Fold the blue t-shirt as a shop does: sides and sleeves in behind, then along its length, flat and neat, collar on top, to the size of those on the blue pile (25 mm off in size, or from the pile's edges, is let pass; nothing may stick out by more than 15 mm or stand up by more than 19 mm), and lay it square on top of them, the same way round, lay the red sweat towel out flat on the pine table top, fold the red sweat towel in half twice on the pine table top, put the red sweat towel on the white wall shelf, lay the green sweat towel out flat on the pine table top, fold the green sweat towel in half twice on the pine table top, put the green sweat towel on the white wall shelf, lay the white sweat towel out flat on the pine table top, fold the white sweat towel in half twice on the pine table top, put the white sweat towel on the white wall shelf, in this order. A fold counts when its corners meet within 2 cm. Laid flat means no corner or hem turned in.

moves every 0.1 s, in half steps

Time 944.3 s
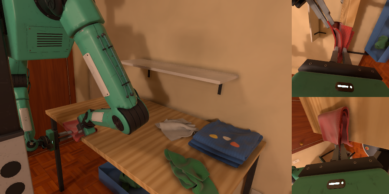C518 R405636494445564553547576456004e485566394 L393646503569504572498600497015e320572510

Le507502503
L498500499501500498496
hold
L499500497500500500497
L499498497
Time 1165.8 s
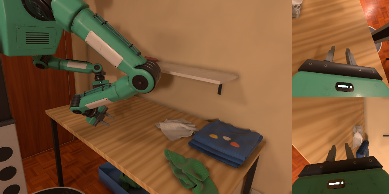C518 R451617485555563555550423539030e495538418 L430612556525582449407506464036e322553580

R487516499501482478500e481524498 L497550466481514509500
R492512499500488485500e485518494 L498536475487508505500
R494506499501494492500e492510494 L499518487495504502500
R496500498
L497498501500500500500
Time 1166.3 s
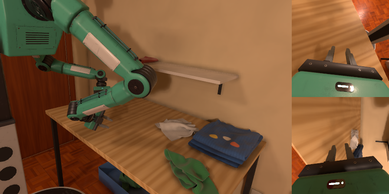C518 R450620485557557559540418541030e491542418 L430619552519579441405500469036e328556576

hold
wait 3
R501500498
hold
hold
hold
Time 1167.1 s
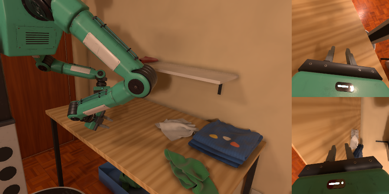C518 R450620485557557559540418541030e492542417 L430619552519578441405500469036e328556576

B500498500
B500492500
B500484500
B500476500
B500467500
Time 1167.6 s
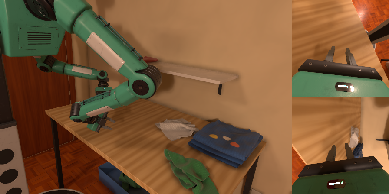C518 R455620480557557559540418542030e496542413 L435619546520578441405500469036e333556572

B500460500
B500454500
B500447500
B500442500
B500437500
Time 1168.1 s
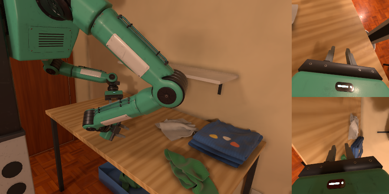C518 R476620460557557559540418542030e516542395 L456619527519578441405500469036e352556554

B500435499
B500431499
B500430500
B500429500
B500431500
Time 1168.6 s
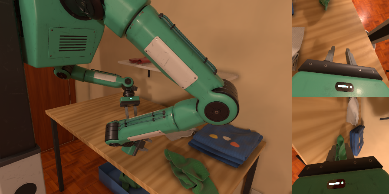C518 R504620434557557559540418541030e542542369 L484619500519579441405500469036e379556528

B500432500
B500434500
B500438499
B500443499
B500448500
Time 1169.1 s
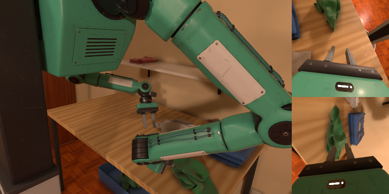C518 R528620410557557559540418541030e567542345 L508619477519579441405500469036e404556504

B500455500
B500463500
B500470500
B500478500
B500486500
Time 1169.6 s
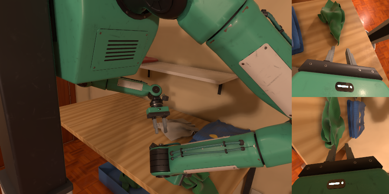C518 R541620399557557559540418541030e581542332 L521619465519579441405500469036e418556491

hold
hold
hold
hold
hold
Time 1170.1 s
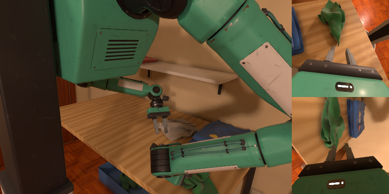C518 R541620399557557559540418541030e582542331 L521619465519578441405500469036e419556490

hold
hold
hold
hold
R503510503500500500493 L501510494500500500503
